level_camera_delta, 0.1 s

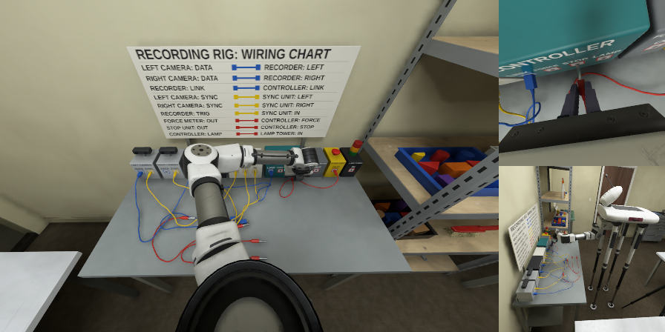R 204 604 519, -1 91 41, 100 0 2, 13. Base. Head 0 46. Camera 670, 0 72 70, 100 0 0

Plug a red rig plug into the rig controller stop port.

R500500508500500500487 B500500500 E501500
